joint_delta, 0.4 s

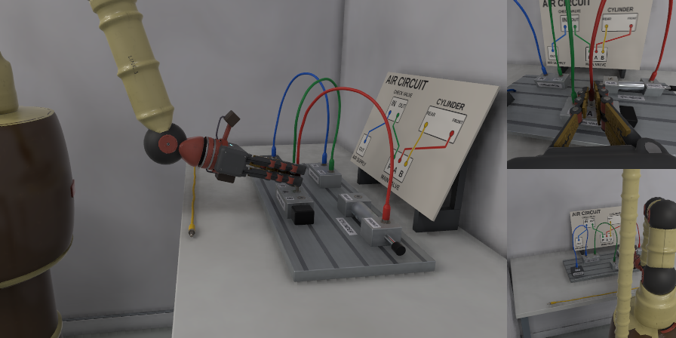R joints 33 13 83 66 -34 -57 -171, 667 -250 878, 95 -5 -30, -4 -100 3, 11. Torso joints 258. Camera 322 -1012 1138, 30 91 -29, 95 -32 0

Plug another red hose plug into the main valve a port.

R500511503493503496496489
